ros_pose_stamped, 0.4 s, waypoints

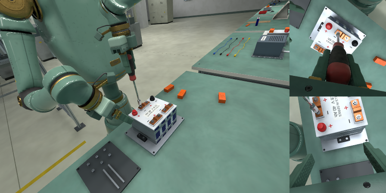R 346 -170 200, 1 50 -86, 100 -1 0, 94. L 297 -37 317, 8 -1 -100, -35 94 -3, 29. Base. Camera 680 -335 504, -61 55 -57, 73 66 -15
right_pose: {position: {x: 0.3465, y: -0.1701, z: 0.1997}, orientation: {x: -0.687, y: -0.678, z: -0.186, w: 0.182}}
right_gripper: {position: 0.0942}
left_pose: {position: {x: 0.2970, y: -0.0367, z: 0.3169}, orientation: {x: -0.177, y: 0.983, z: -0.011, w: 0.038}}
left_gripper: {position: 0.0295}
base: {forward: 0.0000, left: 0.0000, turn_left: 0.000}

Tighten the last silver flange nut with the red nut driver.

right_pose: {position: {x: 0.3462, y: -0.1699, z: 0.1995}, orientation: {x: -0.687, y: -0.678, z: -0.186, w: 0.183}}
left_pose: {position: {x: 0.2965, y: -0.0349, z: 0.3137}, orientation: {x: -0.474, y: 0.880, z: -0.022, w: 0.032}}
left_gripper: {position: 0.0199}
